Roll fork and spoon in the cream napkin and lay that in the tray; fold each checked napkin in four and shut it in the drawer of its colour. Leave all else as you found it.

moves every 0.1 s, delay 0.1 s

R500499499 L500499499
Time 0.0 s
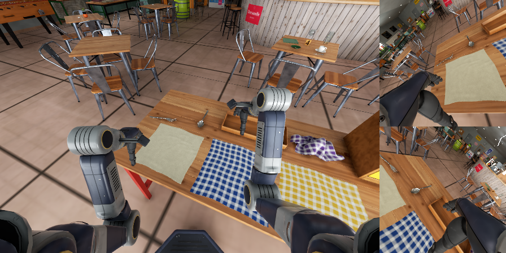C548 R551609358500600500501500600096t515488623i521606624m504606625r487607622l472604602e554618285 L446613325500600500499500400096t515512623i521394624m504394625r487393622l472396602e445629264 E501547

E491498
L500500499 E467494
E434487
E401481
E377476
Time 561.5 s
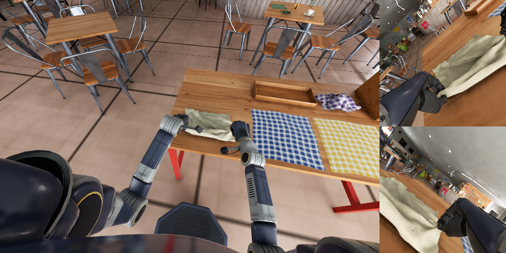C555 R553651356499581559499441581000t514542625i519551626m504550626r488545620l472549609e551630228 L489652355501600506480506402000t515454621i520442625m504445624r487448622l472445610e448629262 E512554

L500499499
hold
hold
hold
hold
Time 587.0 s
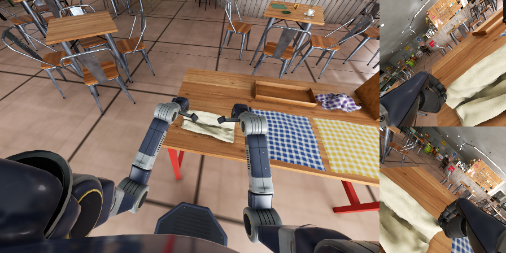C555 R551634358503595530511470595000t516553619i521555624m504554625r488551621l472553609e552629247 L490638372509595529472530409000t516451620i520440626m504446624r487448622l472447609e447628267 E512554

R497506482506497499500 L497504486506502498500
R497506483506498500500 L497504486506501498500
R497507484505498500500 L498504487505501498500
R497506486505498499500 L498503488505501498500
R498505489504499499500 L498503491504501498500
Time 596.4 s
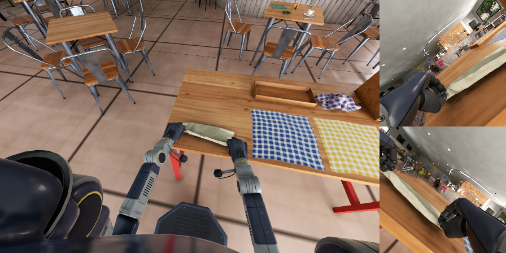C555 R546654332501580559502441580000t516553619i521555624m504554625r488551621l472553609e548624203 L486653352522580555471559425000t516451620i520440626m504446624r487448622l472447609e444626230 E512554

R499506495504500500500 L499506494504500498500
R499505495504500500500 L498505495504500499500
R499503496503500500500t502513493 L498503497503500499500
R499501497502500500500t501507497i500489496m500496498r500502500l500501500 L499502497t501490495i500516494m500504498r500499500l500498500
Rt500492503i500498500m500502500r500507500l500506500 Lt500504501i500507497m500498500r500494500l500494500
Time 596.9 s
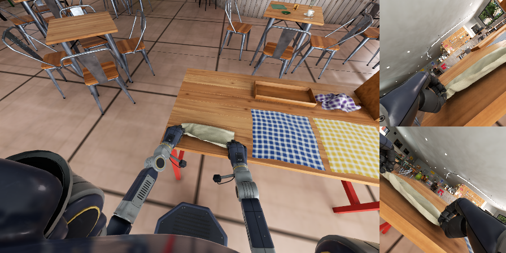C555 R545656331501577564502436577000t516552619i521555624m504554625r488551621l472554609e546623201 L486656350524577560472564429000t516451620i521440626m504446624r487448622l472447609e437625230 E512554

R500500498t499482506i500504501m500506501r500509500l500507500 L500499498t499514504i500501499m500494501r500492500l500492500
R500499498t499480506i499505501m500507501r500508500 L500499498t498516504i500500499m500494501r500492500l501493500
Rt499482504i500504500l501505500 Lt499515504i500498500m500495501l501495500
Rt500494501m500502500 Lt500506501m500498500
Rt500499500 Lt500501500l500499500
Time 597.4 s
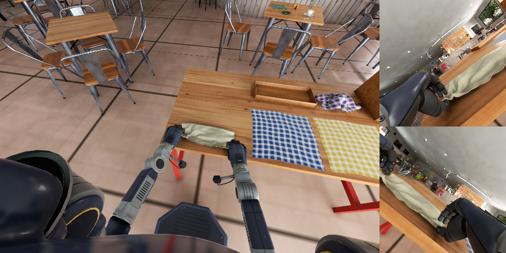C555 R545656330501577564502436577014t515531625i521560625m504561625r488561621l473563609e546622201 L486656350524577560472564429014t515469624i521440625m504439625r487439622l473437609e437625229 E512554

Rt500499499i500503500m500502500r500503500l500504500 Lt500501500i500497500m500497500r500497500l500497500
L500499499
R500499499t500498500m500502500
hold
Rt500497500i500503500m500504500r500503500l500503500 Lt500503500i500496500m500497500r500497500l500497500
R500499498i500503500m500503500 L500499498
R500499497 L500499497t500503500
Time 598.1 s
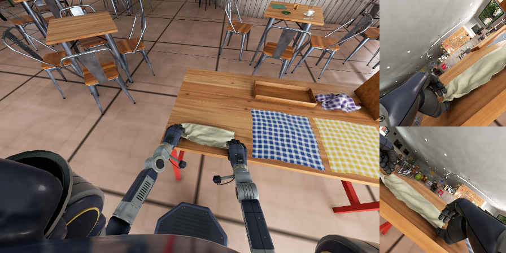C555 R545656330501577564502436577020t515529624i521564625m504565625r488565621l473568609e546622200 L486655350524577560472564429021t515471625i521435625m504435625r487435622l473433609e437625229 E512554

R500499496 L499499496
R500499494t500499500i500501500m500501500r500501500 L498499495r500499500l500499500
R499499492 L497499492
R499500491499500500500i500501500l500501500 L497499490499500501500t500501500l500499500
R500500491498500500500 L497499490
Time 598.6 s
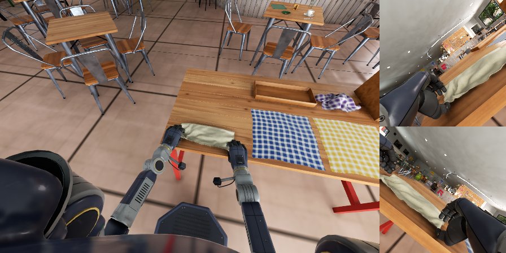C555 R545655327501577564502436577024t515527624i521566625m504567625r488567621l473569609e546621198 L485655347523577560472564428024t515473624i521433625m504433625r487433622l473431609e436624226 E512554

R500499491t500499500 L497499491499500500500m500499500r500499500l500499500
R500499493499500500500 L498499493498500500500
R500498495498500500500t500497500i500503500m500503500r500503500l500503500 L499498496498500501500t500503500i500497500m500497500r500497500l500497500
R501496498497500500500 L500497498498500501500e518500493
R501493500496501500500t500496500i500504500m500504500r500504500l500504500 L500494499497499501500t501504500i500496500m500496500r500497500l500496500e525500494
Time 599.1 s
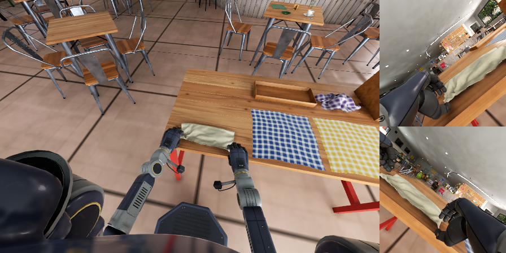C555 R545655324501579561502439579028t515525624i521568625m504568625r488569621l472571609e547620195 L484655344522579557471561426028t514475624i521432625m504432625r487431622l473429609e440623222 E512554

R501490503495502500500t500497500i500503500m500503500r500503500l500503500 L501489501495499502500t501503500i500497500m500497500r500497500l500497500
R501486504494503500500t500496500i500504500m500504500r500504500l500504500 L501486503494498502500t500503500i500496500m500496500r500496500l500496500
R502484506493503500500t500496500m500504500r500504500 L501483505493497502500t500504500i500496500m500497500r500496500l500497500
R502483507492503501500t500496500i500503500r500504500l500503500 L501482505492496503500t500504500m500497500l500497500
R501482507491503501500t500496500i500504500m500504500r500504500l500504500 L501483505492496503500t500504500i500496500m500496500r500496500l500496500e519503513
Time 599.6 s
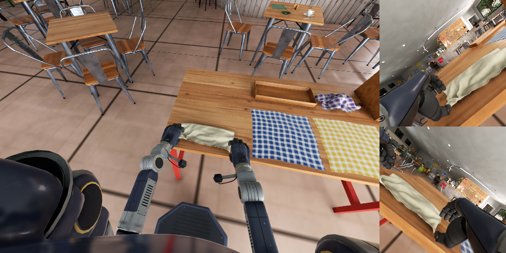C555 R546649326503585552506448585039t515520624i521574625m504574625r487575621l472576609e546622200 L484648345518585549472552419038t515480624i521426625m504426625r487426622l473424609e455624224 E512554

R502483507491503501500t500496500i500504500r500503500l500504500 L501484506492496503500t500503500
R503486508491503501500t500496500i500504500m500504500r500504500l500504500 L501486506492497503500t500504500i500496500m500496500r501496500l500496500
R502489509491503501500t500496500i500503500m500503500l500503500 L502488507492497503500i500497500m500497500l500497500
R502491512491503501500t501494500i500505500m500506500r500505500l500505500 L503491509491497502500t500504500i500497500m500497500r500497500l500497500
R504494515491503501500t501497500i500503500m500503500r500503500l500503500 L504494511491497502500t500503500i500497500m500497500r500497500l500497500
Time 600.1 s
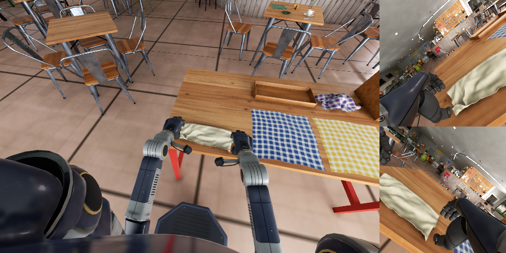C555 R547642330504593536512463592050t514514624i521579625m504579626r487580621l472582610e548628215 L485641348510593536475537410049t515485624i521421625m504421625r488421622l472418609e453628237 E512554

R504496518490503501500t500493500i500507500m500507500r500507500l500506500 L505495514490498503500t500503500
R505496520489503502500t500497500i500503500m500503500r500503500l500503500 L506495517489498503500t500503500i500497500m500497500r500497500l500497500
R505495521489502502500t500492500i500508500m500508500r500508500l501506498 L507496518490497502500
R505496520490502502500t500497500i500503500m500503500r500503500l501502499 L507496516491497502500t500503500i500497500m500497500r500497500l500498500
R504497516493502501500t500492500i500508500m500508500r500508500l500506498 L506496513492498502500
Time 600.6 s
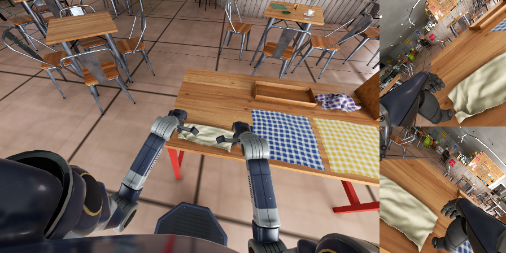C555 R550640340503598517517483597066t515506624i521588625m504588626r487588621l473589609e554630239 L488640356504598518479518404057t515489625i521417625m504417625r488417622l472414609e437628268 E512554

R503497512495502501500t500494500l500503499 L504497510494499501500m500499500
R502498506497501501500l500503499 L502498504
Rl500503499 L501498500499500500500
Rl500502500
Rl500501500 L500499499
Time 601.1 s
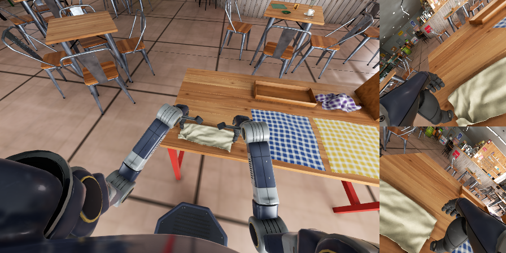C555 R551639344502599510520490598079t515500624i521594625m504594626r487594621l472595607e556629246 L489639359502599510480510403060t515491625i521416625m504416625r488415622l472413609e435625276 E512554

R500500500t500498500i500502500m500502500r500502500l500501499 L500501500t500502500i500498500m500498500r500498500l501499500
R500503502499500500500 L500504503499500500500
R500507504498500500500t500497500i500503500m500503500r500503500l500503499 L501507505498500500500t500503500i500497500m500497500r500497500
R500511505497500501500 L502510507497500501500e497495512
R501513507496500501500t500498500i500503500m500503500r500503500l499505498 L502513508496500501500t500503500i500497500m500497500r500497500l499496499
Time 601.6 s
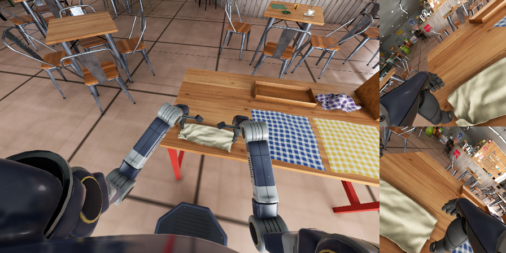C555 R551642346501600508520492598085t515497624i521596625m504597626r487597622l473595607e556628247 L490641361502600508480508402065t515493625i521413625m504413625r488413622l473412609e435624279 E512554

R501513507496500501500 L502514508496500501500
R500514507496500501500t500497500i500503500m500503500r500503500l500503498 L502514508497500501500t500504500i500497500m500496500r500496500l500496499
R500513505t500498500l500502499 L502513506498500500500l500497499
R500512503499500500500 L501512504498500500500i500498500l500499500
R500512501499500500500 L500511501l500499500
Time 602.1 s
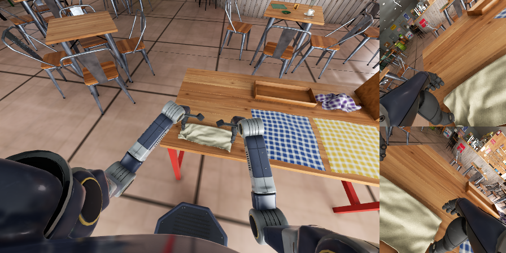C555 R551649349500600502520499598092t515493624i521601625m503600626r487601622l473598605e557628250 L490649365500600501480501402073t515497625i521410625m504409625r487408622l472407608e435622283 E512554

R500512500 L500511500
R501512499 L500513499
R501512499 L500512499
R500511499 L500511499
R500510499 L500510499
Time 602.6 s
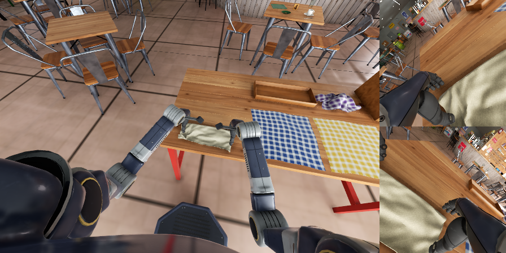C555 R551656349500600500520500598092t515493624i521601625m503600626r487601622l472600605e556628249 L491655365500600501480501402074t514498625i521409625m504409625r487408622l472407608e436623281 E512554

R500507499 L500508499
R500506499 L500505500
L500503499
R500502499m501501500
Lt501500500
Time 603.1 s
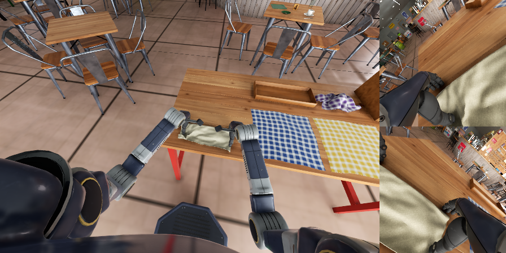C555 R551659350500600501520499598092t515493624i521601625m503600625r487601622l472600605e556628248 L491659366500600501480501402074t514498625i521409625m504409625r487408622l472407608e436624280 E512554

hold
Rt500502501i500499500m501500500r500497500l500498501 Li500501500r500503500l500502501
Rt500507501i499497500m500499500r500494500l500496502 Lt501495500i500504500m500502500r500507500l500506501
R500503499t500514502i499494501m500497500 Lt501489500i499507500m500503500
Rt501526502i499488502m500493500 Lt501476499i499513500m500507500
Rt502539499i500482502m500489500r500498500l500498501 Lt502463494i499519499m500512499r500504500l500503500
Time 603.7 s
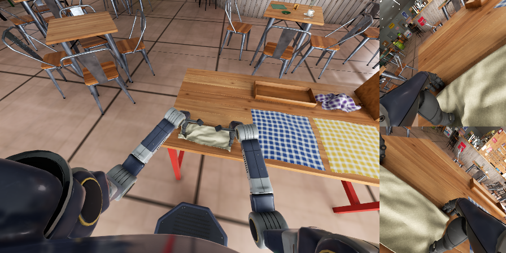C555 R552659350500600501520499598085t514498625i521596626m504599625r487595622l472596606e556628249 L491659366500600501480501402066t515493624i521414625m504411625r488414622l472413609e436624281 E512554

Rt502538497i500483501m500490500r500498500 L500502500t500503500i500498500m500502500r500499500l500499500
Rt502528496m500493500r500497500l500497501 Lt500517500l500498500
Rt502520492i500484495m500483498r500491500l500492502 Lt499523502i501486500l500497500
Rt500506496i500485496m500483498r500483500l500484502 Lt500515500i501494500l500499500
Rt500499499m500484499r500477500l500478501 Lt500510500i500499500
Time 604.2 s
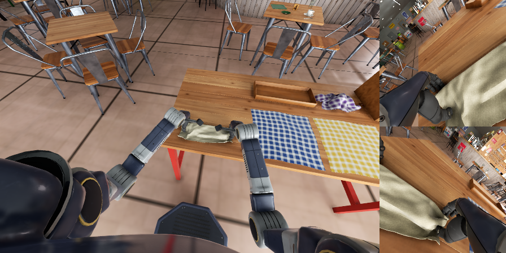C555 R552659350500600502520498598022t517540620i521574626m504579624r487588622l472589609e556628249 L491659366500600501480501402060t515489624i521414625m504414625r487414622l472411609e436624280 E512554

Rt499491503i500497500m500494501 Lt500508500
Rt499491503i500500501r500489500l500490500
Rt499493503i500501501m500500501r500495500
Rt500494502i500503501m500501501r500499500l500500501 Lt500494500i500504500m500504500r500504500l500504500
Rt500486502i500510501m500508501r500509501l500509501
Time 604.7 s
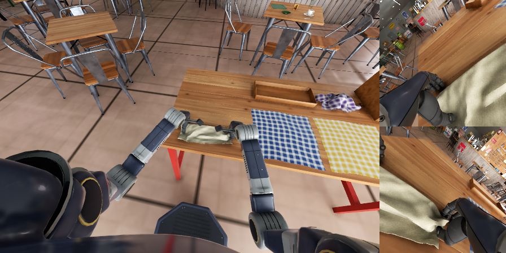C555 R552659350500600502520498598021t516533622i520567625m504570625r487566622l472569610e556628249 L491659366500600501480501402068t515497624i521414625m504414625r487414622l472412609e436624280 E512554

Rt499477502i501517501m500515501r500517501l500518500 Lt500493500m500504500
Rt499475501i500518500m500516500r500520500l500518499 Lt500497500m500500501r500503500l500503500
Rt500477501i500512500m500513500r500512499l501512498 Lt501484500i500507500m500503500r500505500l500505500
Rt500481500i500505500m500506500r500507499 Lt502473497i500514499m500507499
Rt500486499m500502500 Lt502472496i500514498m500508499r500504500l500504500
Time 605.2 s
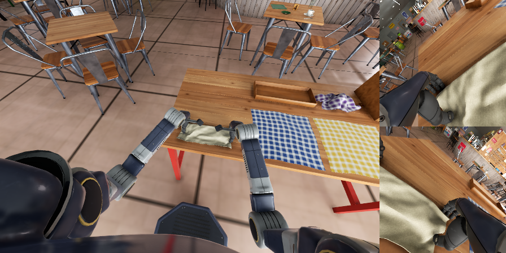C555 R552659350500600501520499598064t515509624i521587625m504588625r487587622l472589609e556628249 L491659366500600501480501402053t515488624i521421625m504418625r488421622l472419609e436624280 E512554

Lt500506500i500494500m500499500r500496500l500496500
Rt501496499m500499500 Li500488501
Rt501500500 Li500485501m500494501
Rt501502500 Lt499512501
Rt501504501 Lt500508501i500499500
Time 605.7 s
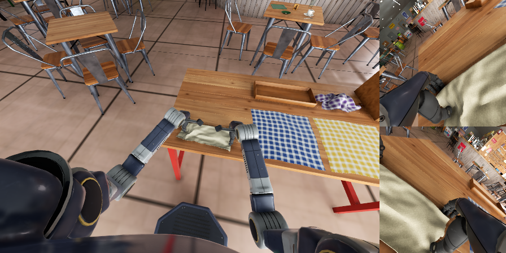C555 R552659350500600501520499598075t515498623i521588626m504588625r487588622l473587610e556628249 L491659366500600501480501402053t515485624i521417625m504418625r488418622l472416609e436624280 E512554

Rt500505501 Lt500507501i500502500
Rt500506501
Rt500507501 Li500502500
Rt501507501
Rt501508501 Lt500502500
Rt501508500m500498501 Lt500501500
Rt501508500
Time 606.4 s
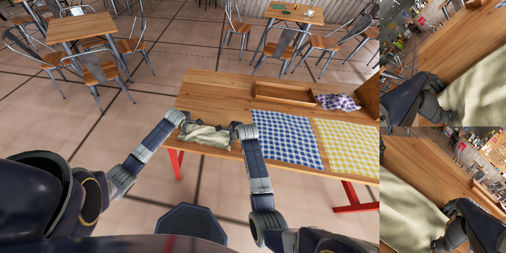C555 R552659350500600501520499598071t515502624i521588626m504588625r487588622l473587610e556628249 L491659366500600501480501402058t515491625i521418625m504418625r488418622l472416609e436624281 E512554

Rt500508500 Lt501500500
Rt500507500i500496500m500495500r500495500l499499499 Lt500496500i500504500m500505500r500504500l500504500
Rt500505500l499499499
Ri500496500r500495500l499500499 Lt500495500m500504500
Rt500506500m500499500r500495500l499498499
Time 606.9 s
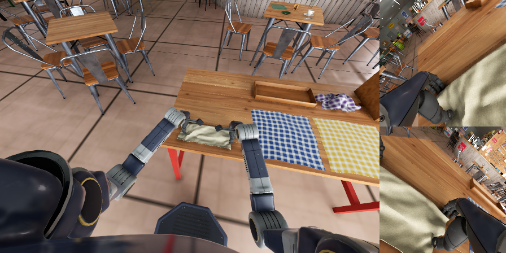C555 R552659350500600501520499598061t515508624i521585626m504584626r487584622l473583611e556628249 L491659366500600500480500402053t515490625i521421625m504422625r488421622l472420609e436624281 E512554

Rt501517499i500494500m500496499
Rt501526497i500489499m500493499r500497500 Lt501495500
Rt501522497r500497500l500499499 Li500503500m500501500r500506500l500506500
Rt501512498i500493499m500494499r500493500l500494499 Lt501485498i500507499m500504499
Rt500501501i500495500m500494500r500491500l500491500 Lt502477496i500512498m500507498r500506500
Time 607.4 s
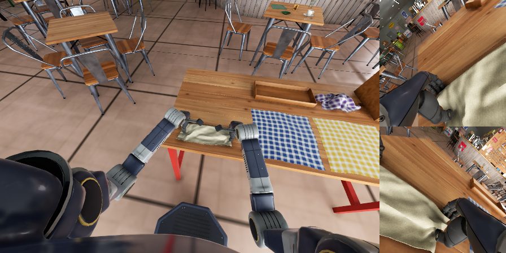C555 R552659350500600501520499598030t516531622i521575625m504578625r487579622l472581610e556628249 L491659366500600500480500402050t515488625i521423625m504423625r488424622l472423609e436624281 E512554

Rt499496501i500497500 Lm500507499r500504500l500503500
Rt499495501r500495500l500495500 Lt501493499i500504500r500505500l500505500
Rt499495501i500497500m500498500r500496500l500496500 Lt499509502i500498501m500502501r500507500l500507500
Ri500498500 Lt499512503i500497502
Rt500496501 Lr500504500l501504500
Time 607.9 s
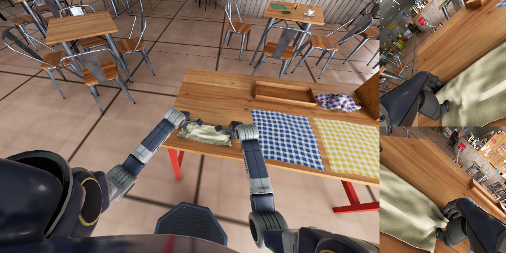C555 R552659350500600502520498598029t515528623i521573625m504572625r487569622l472570609e556628248 L491659366500600501480501402027t516473623i521432624m504430624r488433622l472431609e436624280 E512554

Rt500496501i500499500m500501500r500501500l500501500 Lm500500501r500501500l500501500
Rt500493501i500501500m500503500r500504500l500505500 Li500497501m500498501r500496500l500496500
Rt500490501i500503500m500505500r500508500l500509500 Li500496500m500497500r500492500l500492500
Rt500489501i500504500m500505500r500508500l500509500 Li500495500m500496500r500491500l500491500
Rt500489502m500503501r500506500
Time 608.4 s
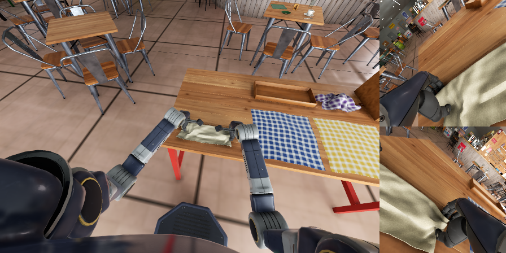C555 R552659350500600501520499598035t515524623i521575625m504575625r487573622l472576610e556628249 L491659366500600501480501402034t515478624i521430625m504428625r488430622l472428609e436624280 E512554

Rt500490501 Lt500503501i500497500m500499500
Rt500490501 Lt499504501
hold
Rt500501501i500497500m500496500r500495500l500497500 Lt500499500i500504500m500504500r500505500l500504500
Rt500504501i500496501m500495500l500496500 Lt500498500
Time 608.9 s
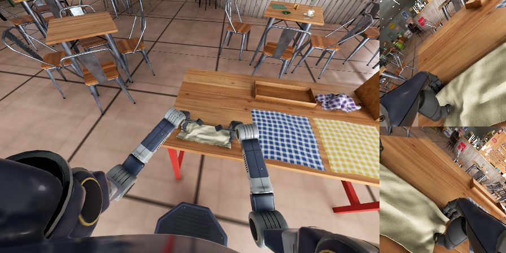C555 R552659350500600501520499598046t515516624i521577625m504577625r487578622l472580610e556628249 L491659366500600501480501402037t515478624i521426625m504427625r488426622l472424609e436624280 E512554

Rt500505500i500496500m500495500r500495500l500493500 Lt500496500i500505500m500505500r500506500l500505500
Rt500505500i500495500m500495500r500495500l500496500 Li500505500m500505500r500505500l500505500
R500504499t500509500i500494500m500495500r500495500l500493500 Lt500496500i500505500m500505500r500506500l500505500
Rt500512500m500495500r500495500 Lt500496500i500505500m500505500r500506500l501505500
Rt500513500i500492500m500491500r500495500l501492500 Lt500492500i500505500m500505500r500506500l501505500
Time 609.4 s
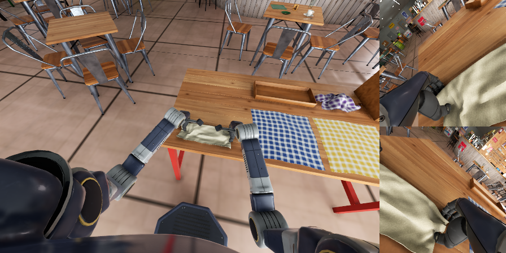C555 R552659350500600500520500598033t515521625i521569626m504569625r487569622l472571610e556628250 L491659366500600501480501402027t515476624i521434625m504434625r488435622l472432609e436624281 E512554

Rt501512500m500495500r500495500 L500501500t500489500i500505500m500505500r500505500l500505500
R500504499t501507500i500494500m500494500r500495500l500494500 Lt500494500i500505500m500505500r500506500l500505500
Rt501508499i500494500m500494500r500494500l500494500 Lt500494500i500505500m500505500r500506500l500505500
R500504499t501509499i500494500r500494500l500494500 Lt500494500i500505500m500505500r500506499l500505500
Ri500493500m500494500r500494500l500494500 Li500505500m500505500r500506499l500505500
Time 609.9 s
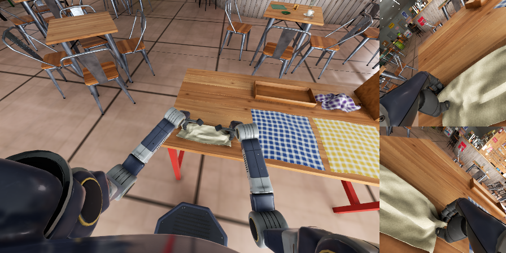C555 R551658350500600501520500598013t515532625i521560626m504559626r487561622l472561610e556628249 L491658366500600501480501402012t515469625i521441626m504442625r487444622l472440609e436624281 E512554

Rt500507499i500493499m500494499r500494500l500494500 Lt500492499i500506500m500505500r500506500l500505500
Rt500507499i500493499m500494499r500494500l500494500 Lt500491499i500506500m500505500l500505500
Rt500502499i500493499m500494499r500494500l500494500 Lt500491499i500507499m500506499r500505500l500505500
Ri500493499m500494500r500494500l500494499 Lt500491499i500507498m500506499l500505500
Ri500492498m500494499r500494500 Lt501489497m500503498l501505500
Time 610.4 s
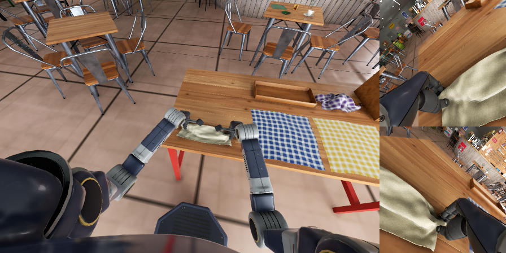C555 R551658350500600501520499598004t515535625i521554626m504553626r487552622l472552610e556628249 L491658366500600501480501402001t515464626i521447626m504448626r487452622l472447609e436624281 E512554

Rt500505499i499496499m500498499 Lt502475490i499513495m501507496
Rt502519494i499490496m500496497 Lt504463482i498520491m501510494
Rt503532487i498483492m501493495 Lt505459478i497523489m501513493
Rt505540480i498478489m501489494
Lm502512494
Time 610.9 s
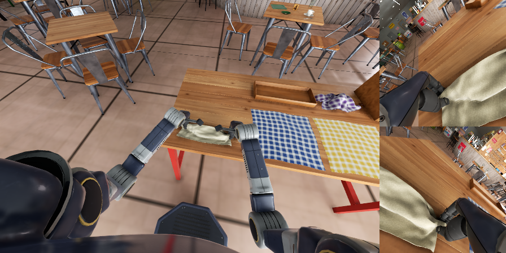C555 R551658350500600501520499598001t514536625i519553626m504552626r487547622l472549609e556628249 L491658366500600501480501402000t516462625i522447626m502448626r487453622l473452609e436624281 E512554

hold
Lt504460479
hold
Lm502512494
hold
